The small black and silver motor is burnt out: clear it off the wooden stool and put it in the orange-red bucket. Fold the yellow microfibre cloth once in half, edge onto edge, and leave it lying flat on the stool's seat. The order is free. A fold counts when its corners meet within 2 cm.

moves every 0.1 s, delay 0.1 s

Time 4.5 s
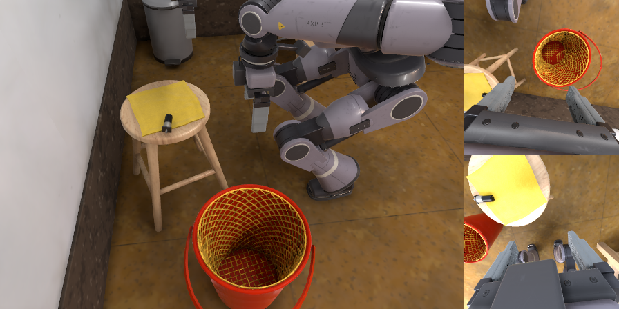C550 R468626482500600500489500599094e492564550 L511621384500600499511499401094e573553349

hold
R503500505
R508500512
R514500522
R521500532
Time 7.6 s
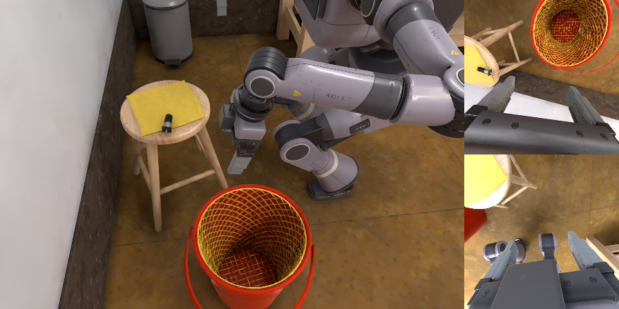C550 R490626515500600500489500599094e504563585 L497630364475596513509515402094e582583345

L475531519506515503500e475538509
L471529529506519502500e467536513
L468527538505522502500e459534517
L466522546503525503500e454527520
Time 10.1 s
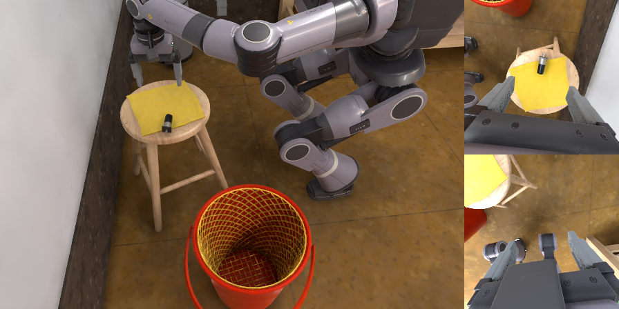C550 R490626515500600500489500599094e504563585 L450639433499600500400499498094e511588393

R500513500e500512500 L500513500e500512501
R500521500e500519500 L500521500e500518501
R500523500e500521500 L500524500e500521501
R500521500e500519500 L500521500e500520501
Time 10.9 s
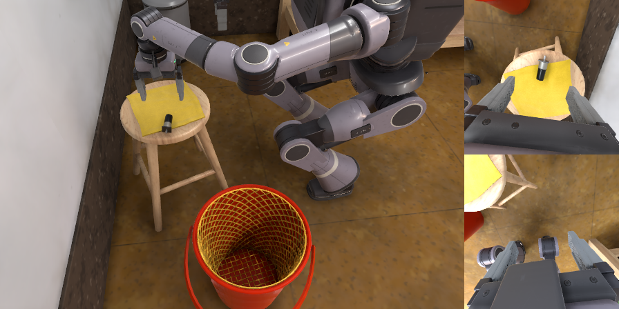C550 R490639515500600500489500599094e504575585 L450652432499600500400499498094e511600393

R500515500e501516500 L500515500e499516500
R500508500e501512500 Le499511500
L500502500
hold
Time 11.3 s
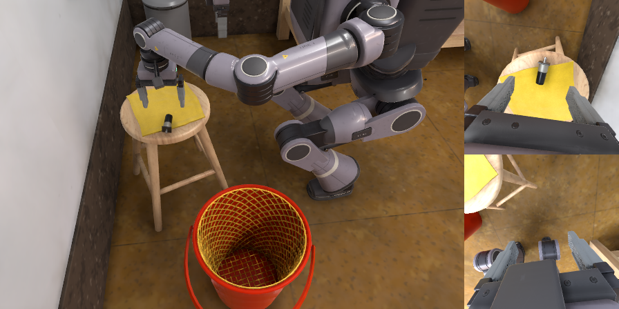C550 R490644515500600500489500599094e504582585 L450658433499600500400499498094e511606393

hold
hold
L500509500500501499486
L501518500500501499461
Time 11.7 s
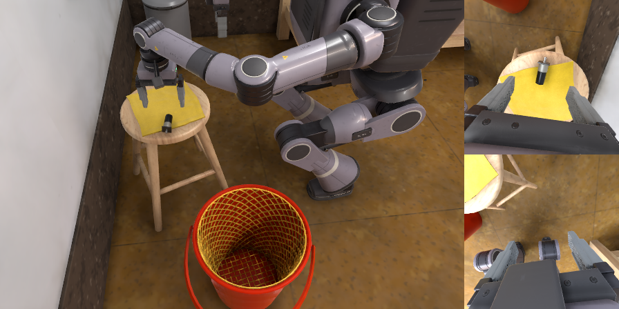C550 R490644515500600500489500599094e504582585 L450657433499600500400499498094e511606393

L501528500500502500500
L501532499500502500460
L500530500
L500524500500501500484
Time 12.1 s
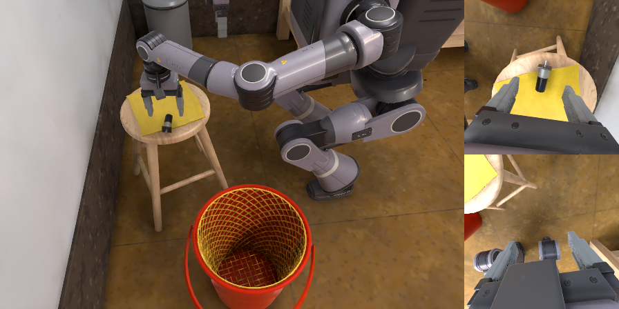C550 R490644515500600500489500599094e504582585 L451668432500600500400500500064e511611394

L500520500
L500515500
L500509500
hold
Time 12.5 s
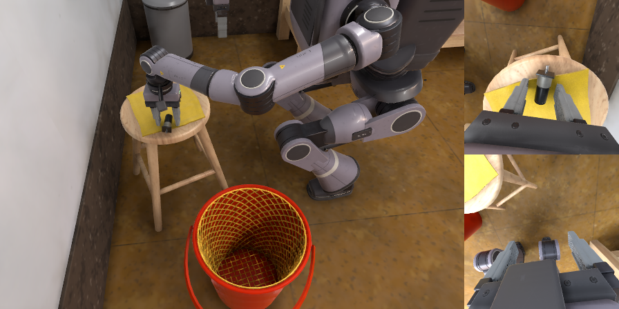C550 R490644515500600500489500599094e504582585 L451676433500600500400500501048e512615395

hold
L500500501500500500460
L500500500500500500460
L500500500500500500460
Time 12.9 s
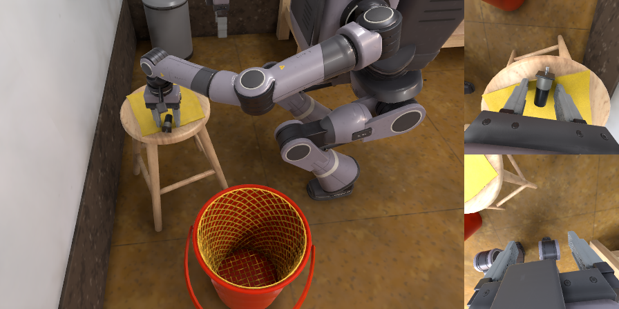C550 R490644515500600500489500599094e504582585 L451677433500600500400500501048e512616396

hold
L500500500500500500476
hold
L500499500
L500494500
L500488500
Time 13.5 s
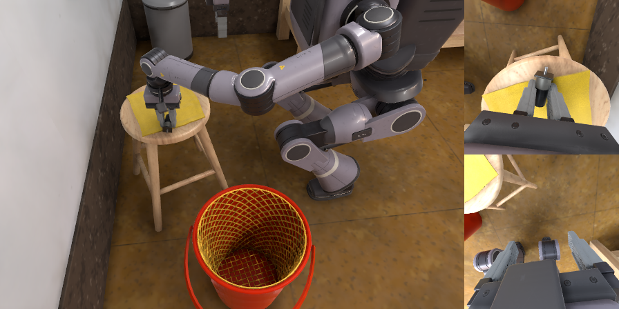C550 R490644515500600500489500599094e504582585 L451677432500600500400500501024e512616396

L500483500
L500480500
L500482500
L500486500
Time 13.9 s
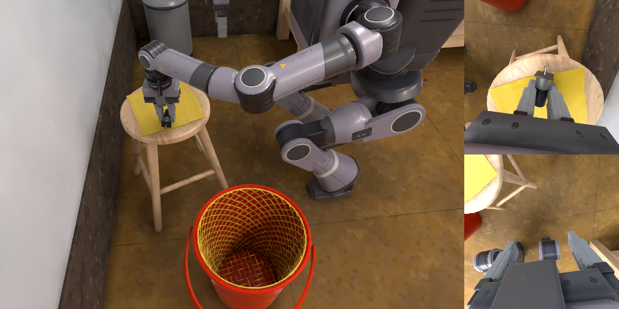C550 R490644515500600500489500599094e504582585 L451671433500600500400500501024e511613395

L500492500
hold
hold
L506498493500501500500
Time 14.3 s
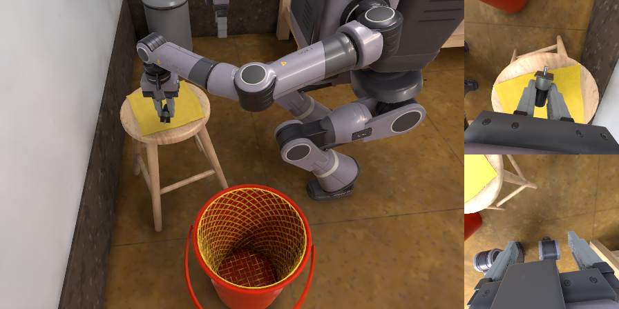C550 R490644515500600500489500599094e504582585 L451667433500600500400500501024e511612394

L513496485500502500500e509498478
L522493474500503500500e516496465
R500500500 L529492467499504500500
L534492462499505500500
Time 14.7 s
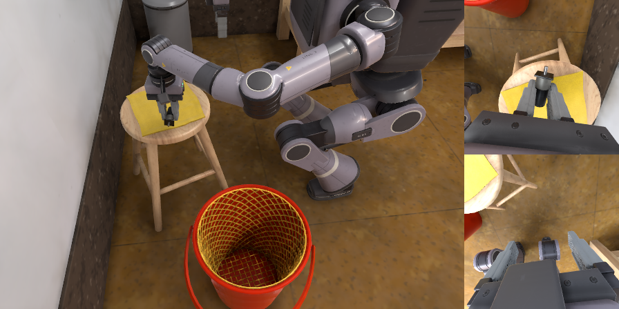C550 R490644515500600500489500599094e504582585 L456666427500600499400500504024e515611386

L536495460499506500500
L537497459500506500500
L537499459500506500500
L538501458499506499500
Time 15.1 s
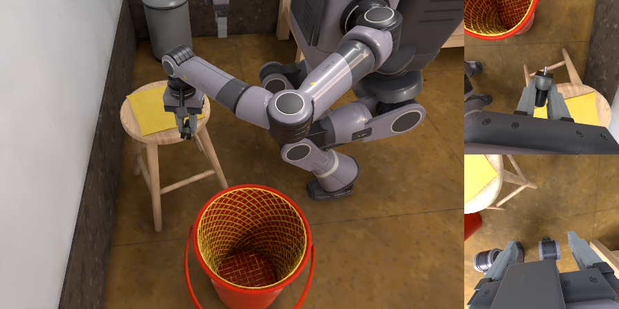C550 R490644515500600500489500599094e504582585 L470663410498600498401498512024e528610367

L537504459499505499500
L537507459499505500500
L536509460499506500500
L535511460499506500500
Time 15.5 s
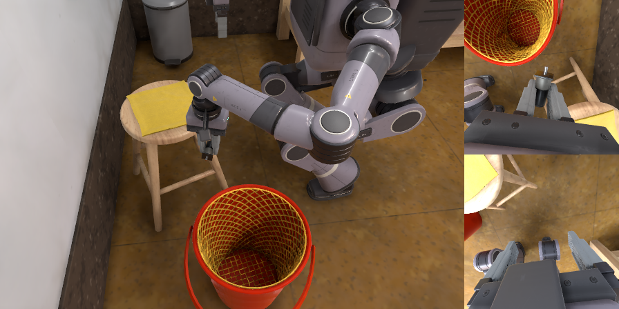C550 R490644515500600500489500599094e504582585 L486665392498600497402499520024e547608354

L534513461499506500500
L534516462499506500500
L533521464499506500500
L529529468499506501500
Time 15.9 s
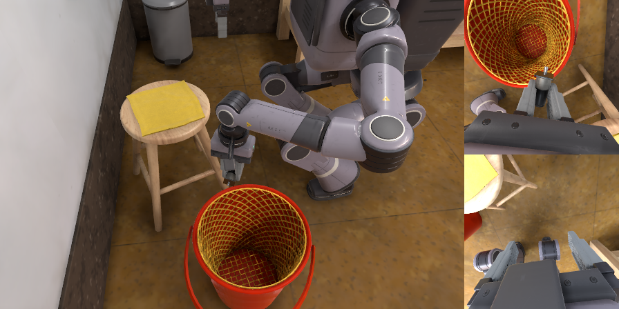C550 R490644515500600500489500599094e504582585 L501670376497600496404499529024e566605347

L525536471499506501500
L519541476499506500500
L514544481499506500500
L508547488499506501500
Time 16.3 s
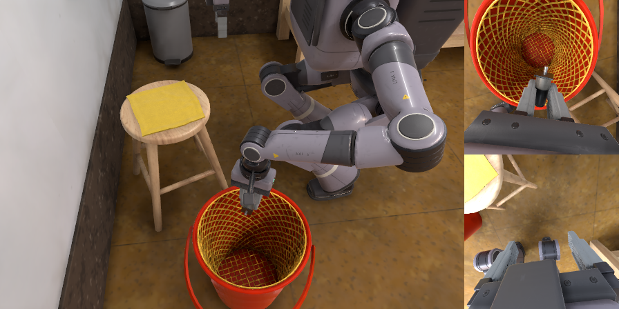C550 R490644515500600500489500599094e504582585 L511685363496600495407498537024e576602345

L504549492499505501500
L501550495499505501500e483518504
L499549497499505501500e482518505
L497548498499505501500
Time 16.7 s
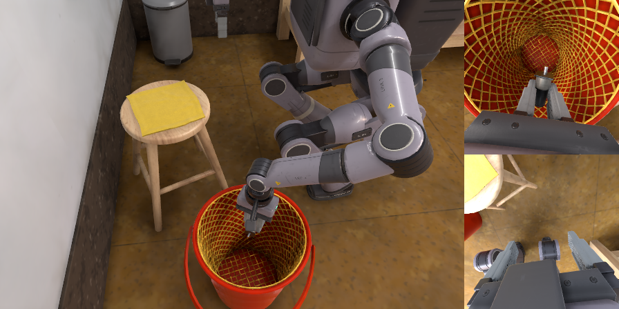C550 R490644515500600500489500599094e504582585 L513706359495600495410498544024e572609347

L498548498499505500500
L498546498499505500500
L498543498500504501500
L499538499500502501500
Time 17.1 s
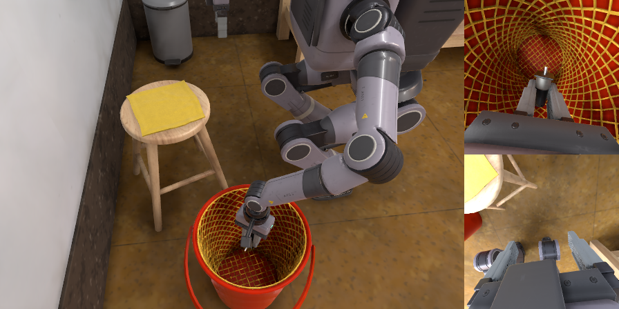C550 R490644515500600500489500599094e504582585 L512726358495600494414498551024e563619351

L499534498
L499531499
L499532499
L499531499
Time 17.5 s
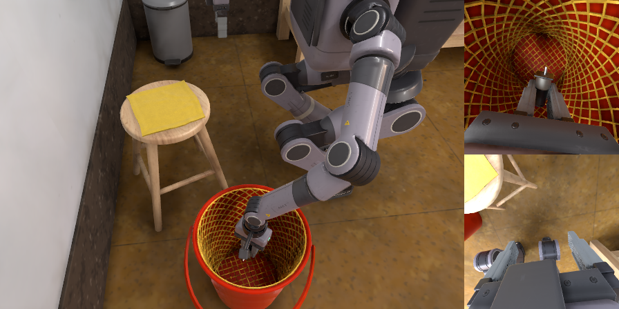C550 R490644515500600500489500599094e504582585 L512742358494600494415498553024e558629357

L499531498
L499531499
L498530499
L498526499
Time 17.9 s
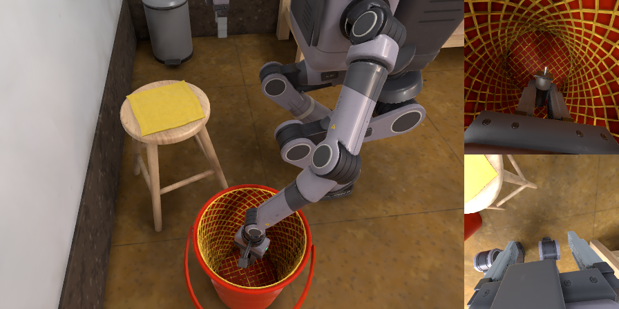C550 R490644515500600500489500599094e504582585 L512755357494600495415498553024e554640365

L499521499499500500526
L500512499
hold
hold
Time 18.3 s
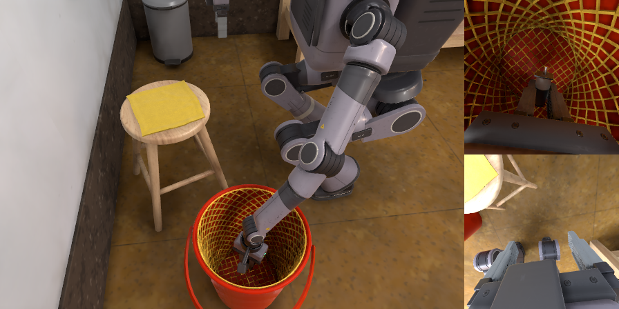C550 R490644515500600500489500599094e504582585 L511764357494600494415498553024e551649376

hold
hold
hold
hold
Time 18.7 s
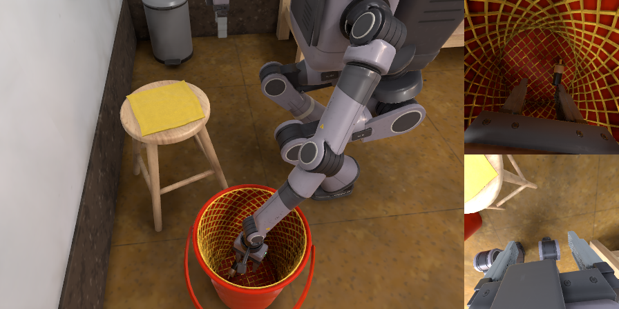C550 R490644515500600500489500599094e504582585 L511764357494600494415498553050e551649376

hold
hold
hold
L500491500
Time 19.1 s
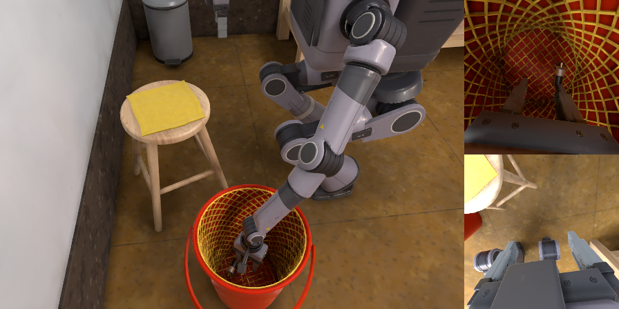C550 R490644515500600500489500599094e504582585 L511764357494600494415498553050e551649376

L500480500
L501466500e507465463
L502456502501500500500e510458461
L503449501
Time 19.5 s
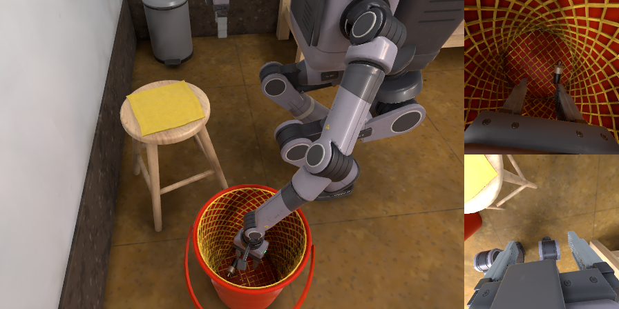C550 R490644515500600500489500599094e504582585 L511756357494600493415498553050e553641367

L502447502
L502445503500502499500
L501445502500503499500
L501446502501504499500
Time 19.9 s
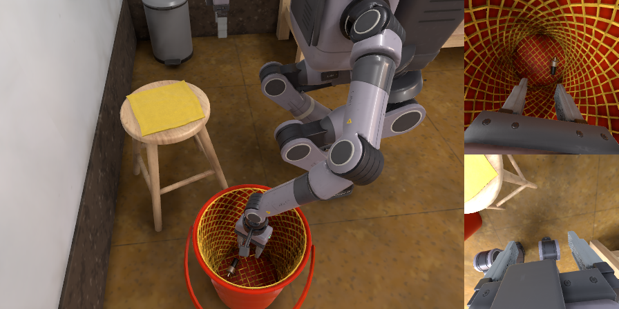C550 R490644515500600500489500599094e504582585 L512734358494600494416498553050e560624353

L502446502501505499500
L502446503501506499500
L502446503501507499500
L500446504501507499500
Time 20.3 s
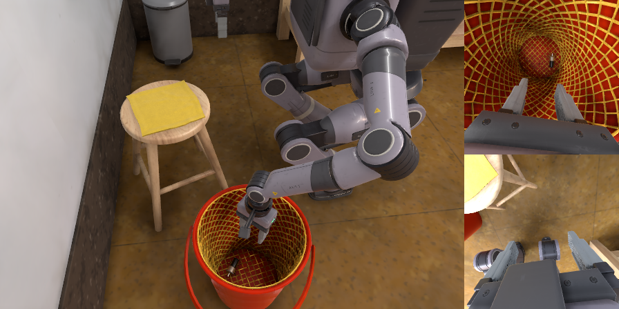C550 R490644515500600500489500599094e504582585 L513711359494600495419498559050e570610347

L497445506501507499500
L492447511501507498500
L488449517501507498500
L482454523501508498500
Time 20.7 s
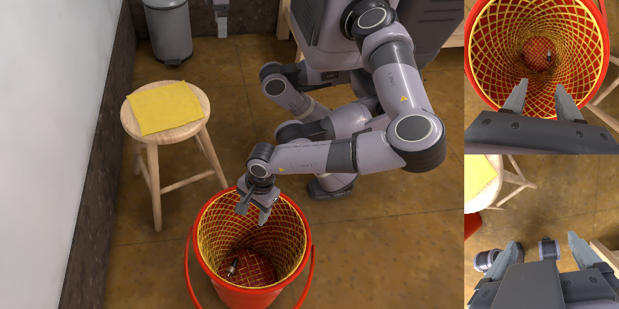C550 R490644515500600500489500599094e504582585 L512689362495600496425499567050e577602345

L478458528501508499500
L473465533501508499500
L470471536501507499500e462505506
L467478537501506499500e456504509
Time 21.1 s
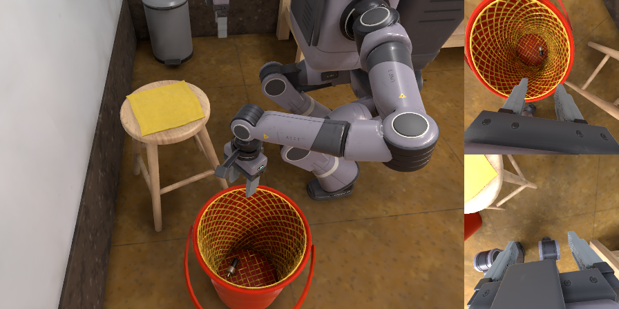C550 R490644515500600500489500599094e504582585 L503671373496600497433499575050e570603346

L465483537501506499500
L465487539501506499500
L464488540500506499500
L464490541500506499500
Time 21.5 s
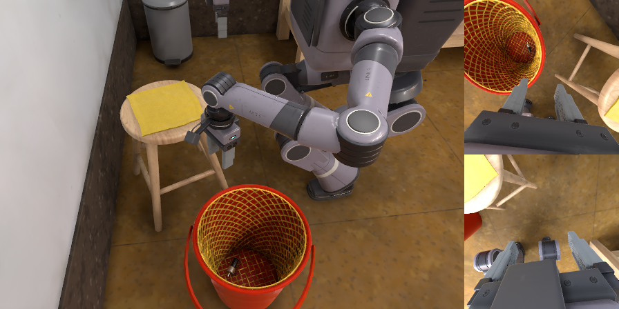C550 R490644515500600500489500599094e504582585 L489663389497600499440499580050e551605351

L465492540501506500495
L465495540501506500500
L463497540500506500489
L463499541500507499500
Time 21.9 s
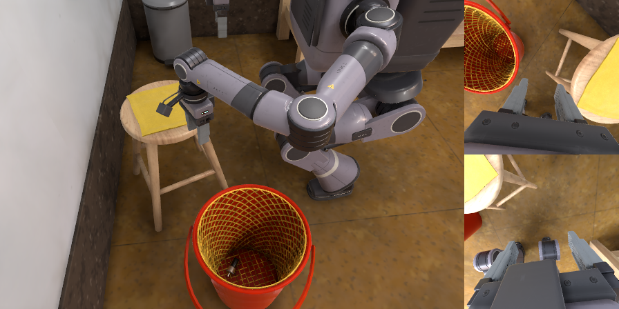C550 R490644515500600500489500599094e504582585 L474660406499600500448500585050e532607363

L464500541500507499500
L465502539501506500500
L468503536501505501493
L475504528500504501500e481496534
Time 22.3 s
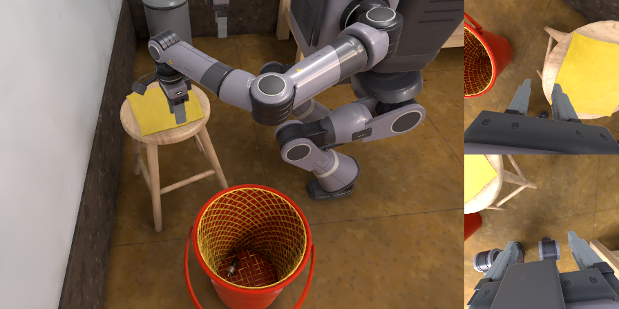C550 R490644515500600500489500599094e504582585 L459659424501600500456500590039e517607381

L483503518500503500500
L491502508
hold
hold
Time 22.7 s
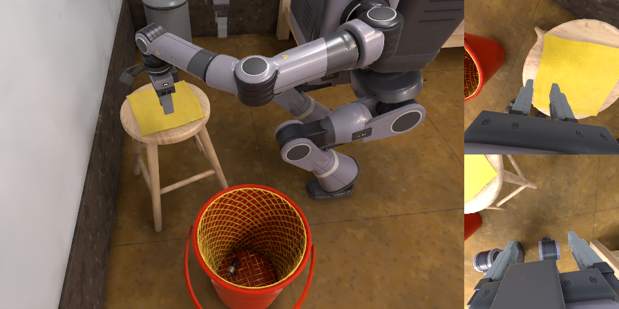C550 R490644515500600500489500599094e504582585 L452661432501600500460500592032e511606392

hold
hold
L501508499
L503517499
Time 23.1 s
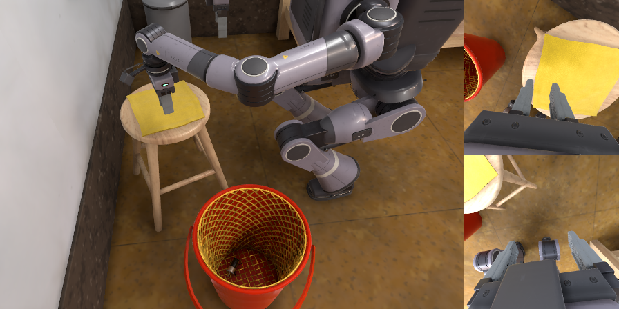C550 R490644515500600500489500599094e504582585 L451661432501600500460500592032e511606392

L506526499500499500500
L507530500
L506529500500499500500
L504523500
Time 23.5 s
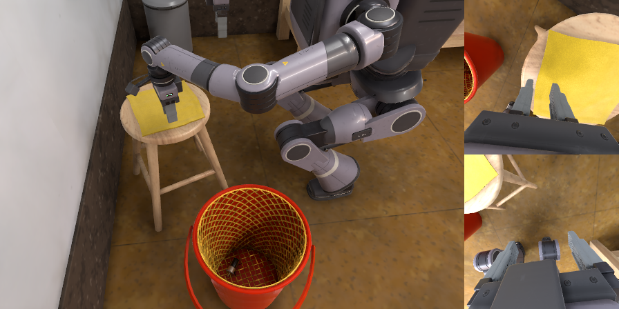C550 R490644515500600500489500599094e504582585 L453670432501600500459500591032e512611391

L502518500
L501514500
L501509500
hold
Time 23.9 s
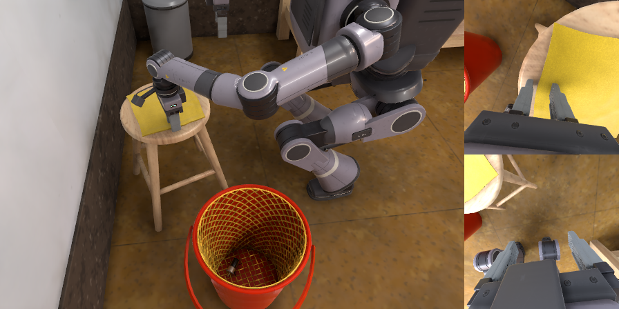C550 R490644515500600500489500599094e504582585 L455679432500600500458500591032e513615391

hold
L500503500500500500490
hold
hold
hold
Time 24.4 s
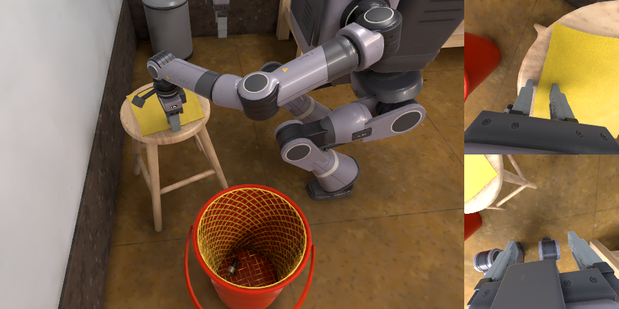C550 R490644515500600500489500599094e504582585 L454679432500600501459499591026e513615391

hold
L501503500499500499490
hold
L501503499499500499497
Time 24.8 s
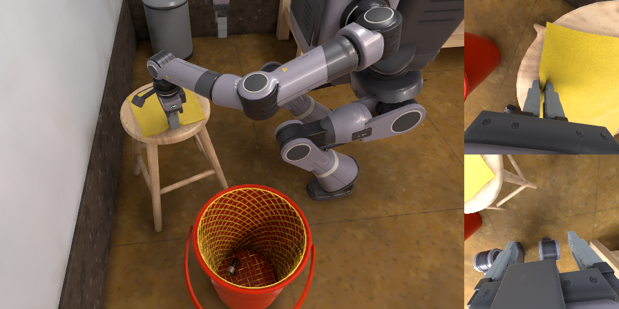C550 R490644515500600500489500599094e504582585 L454679432500600501459499591012e513615391

hold
hold
hold
L501503499500500500495
hold
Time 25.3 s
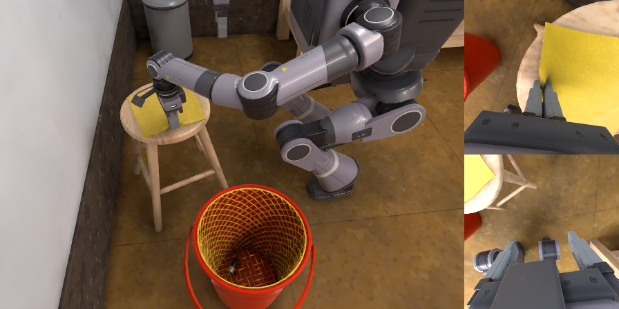C550 R490644515500600500489500599094e504582585 L454679432500600501459499591008e513615392

hold
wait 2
L501503499499500499500
L501499501
L499492504499500500500
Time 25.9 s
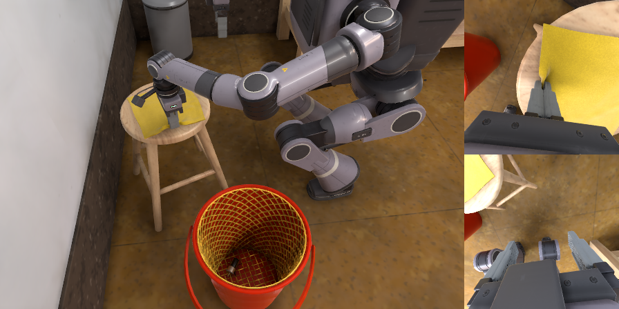C550 R490644515500600500489500599094e504582585 L454679432500600501459499591004e513615391

L496483509499500502500
L494474514499500503500
L493470517498500504500
L490469519497500506500e492481511
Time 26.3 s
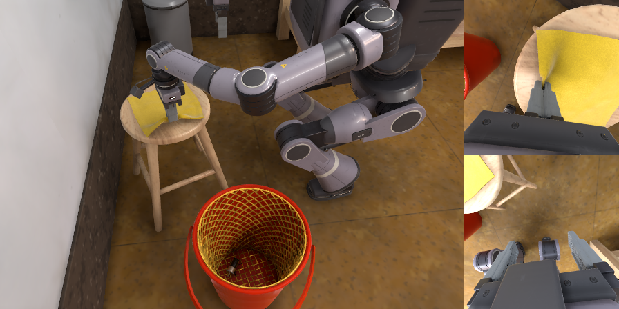C550 R490644515500600500489500599094e504582585 L453672436498600499458500591004e512613393

L491473518497500506500
L493479515497500505500
L496488509498500504500
L498495504
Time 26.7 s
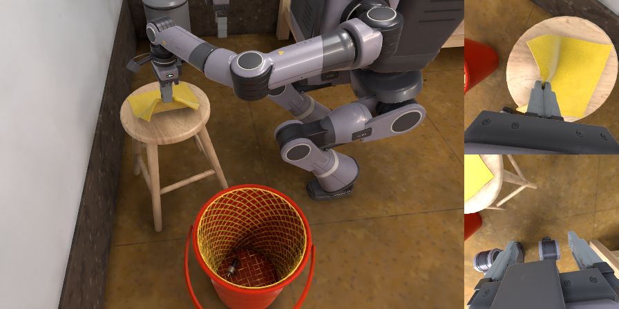C550 R490644515500600500489500599094e504582585 L450661443490599495458500591004e509606398

hold
hold
hold
hold
